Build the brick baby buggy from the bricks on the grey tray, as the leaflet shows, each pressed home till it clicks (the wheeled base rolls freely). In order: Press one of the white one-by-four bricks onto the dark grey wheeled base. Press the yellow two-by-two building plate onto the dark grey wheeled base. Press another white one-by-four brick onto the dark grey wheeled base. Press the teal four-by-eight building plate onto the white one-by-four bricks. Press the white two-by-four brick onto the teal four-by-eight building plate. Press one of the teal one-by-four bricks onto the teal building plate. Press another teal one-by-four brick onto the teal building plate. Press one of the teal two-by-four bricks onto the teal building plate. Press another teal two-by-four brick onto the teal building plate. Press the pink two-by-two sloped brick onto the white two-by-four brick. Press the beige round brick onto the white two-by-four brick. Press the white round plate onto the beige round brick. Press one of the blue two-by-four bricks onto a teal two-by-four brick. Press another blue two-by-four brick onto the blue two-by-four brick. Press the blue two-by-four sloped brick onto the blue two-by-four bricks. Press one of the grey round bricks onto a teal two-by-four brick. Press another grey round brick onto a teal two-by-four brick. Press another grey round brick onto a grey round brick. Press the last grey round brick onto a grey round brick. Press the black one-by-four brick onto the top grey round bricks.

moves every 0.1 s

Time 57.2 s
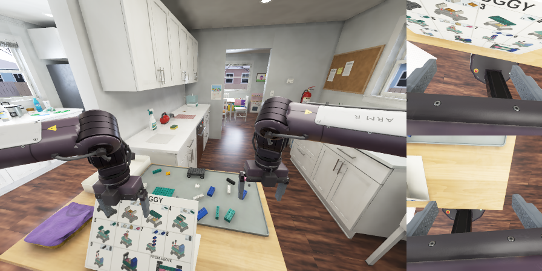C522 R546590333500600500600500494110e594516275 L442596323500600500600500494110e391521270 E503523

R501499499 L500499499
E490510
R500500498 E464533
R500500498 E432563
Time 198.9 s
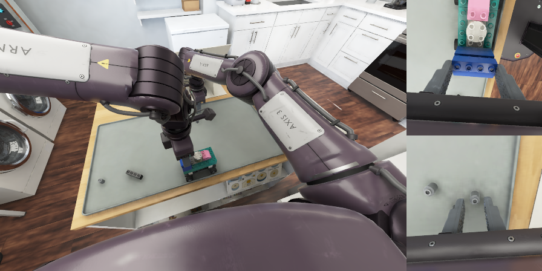C553 R494628386500600499467501594028e528542318 L485600303500600500533500406062e417507281 E488554

R501507497501500500500 L500503499
R501502497
hold
hold
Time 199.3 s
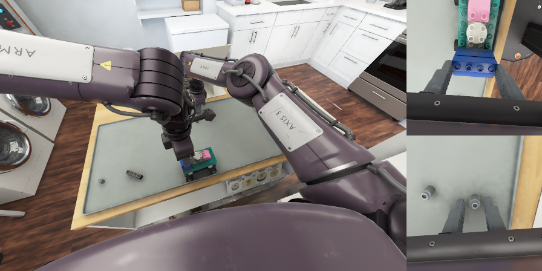C553 R494630386500600500467500594028e528543318 L485600303500600500533500406062e417508282 E488554

hold
hold
R501499498500500500472 L500506499
L500511498
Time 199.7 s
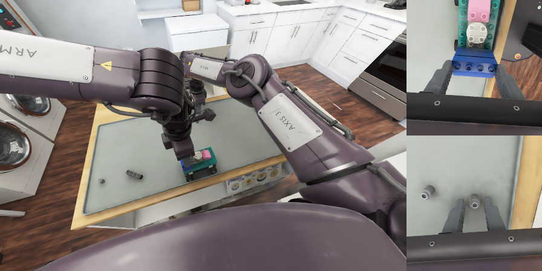C553 R494630386500600500467500594028e528543318 L485601304500600500533500406062e417508282 E488554

L499515498
L499516498
L499516498
L498515498
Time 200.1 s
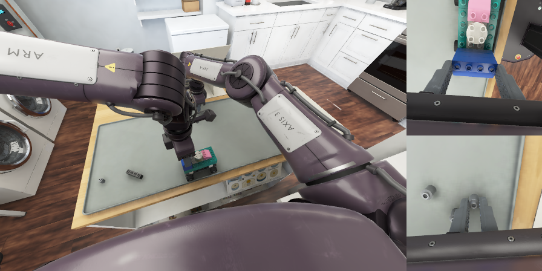C553 R494630386500600500467500594014e528544319 L485601305500600500533500406062e417509283 E488554

L498512498
L498509497
hold
hold
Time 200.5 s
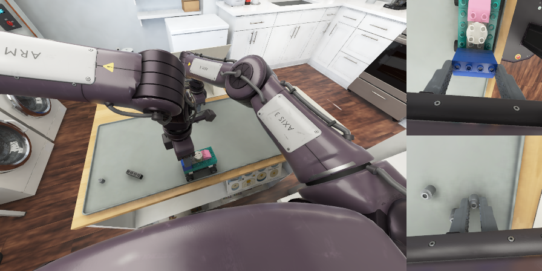C553 R494630386500600500467500594014e528544318 L485601304500600500533500406062e417508283 E488554

hold
L498509498500500500516
hold
hold
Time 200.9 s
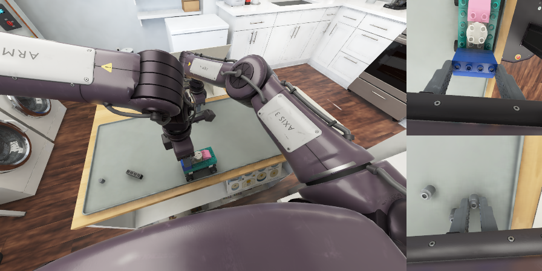C553 R494630386500600500467500594014e528543318 L485601304501600500533500406062e417509283 E488554

L499509498
hold
hold
R501498498 L501496499
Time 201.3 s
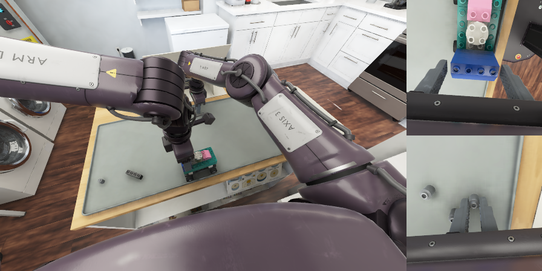C553 R494630386500600500467500594014e528543318 L485603303500600500533500406078e417509283 E488554

R501488497 L500484499e500491493
R502475494 L498472499500500500460
R505463485500501500500 L492461498500500500460e493478478
R507459473 L484458496500500500460e489474470
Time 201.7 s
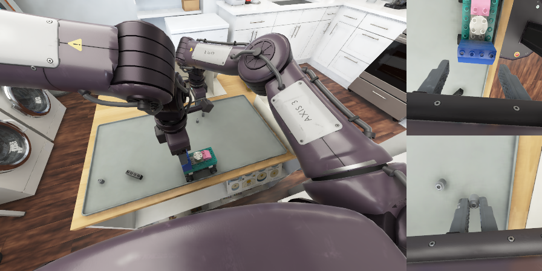C553 R494618382500600501467499594014e533535318 L482590303500600500533500406065e415503276 E488554

R510464463 L470473494500500500460e478486471
R511474455 L458494493500500501470e468501476
R511483451 L452511493e465511480
R512489449e538480493 L453520492e465515481
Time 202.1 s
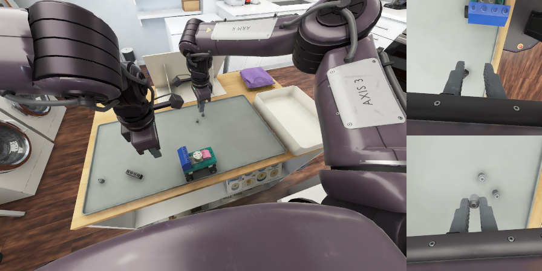C553 R499607363500600501467499594014e554521317 L464589301500600500533500406028e402501265 E488554

R512492448e533480490 L454525491e467518482
R513493446e530486490 L454526490e469520481
R513493446e529492491 L455525490e470521478
R514492447499500500500e525489489 L455523491e472522476
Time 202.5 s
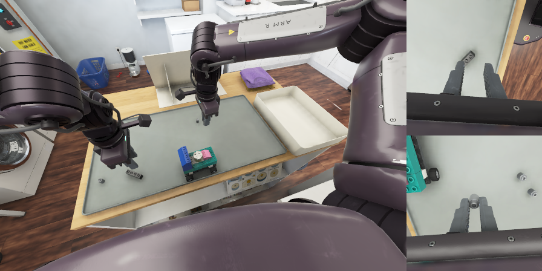C553 R504603340500600501467499594014e569514313 L443600297500600500533500406028e388510255 E488554

R514493448e522486486 L454524492e474524475
R514494448e520490488 L454525491e476526473
R514496448e519497491 L455524492
R514499450e517500493 L456523493
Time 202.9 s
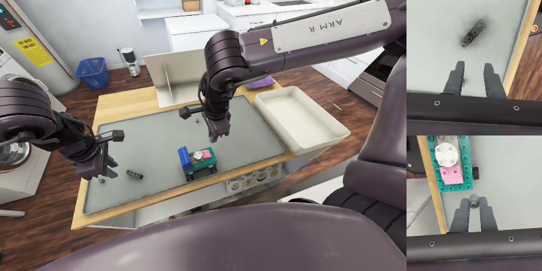C553 R510601318500600501467498594014e580510307 L423611294500600500533500406028e377522243 E488554

R511505458e510502496 L456522493
R508511468e503504501 L456521493
R504514481e499505504 L463518495
R502514491 L473514497
